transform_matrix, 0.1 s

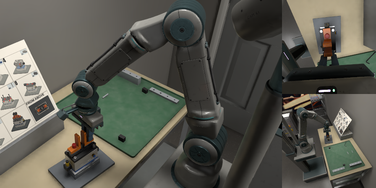R 420 138 149, 0 1 -100, 99 -16 0, 12. Base. Camera -101 662 922, 41 -67 -62, -81 -58 8
matrix: 0.156 0.988 0.002 0.420 0.988 -0.156 0.006 0.138 0.006 0.001 -1.000 0.149; gripper: 0.012
base: 0.000 0.000 0.000

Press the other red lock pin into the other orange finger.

matrix: 0.155 0.988 -0.001 0.420 0.988 -0.155 0.005 0.138 0.004 -0.001 -1.000 0.149; gripper: 0.000
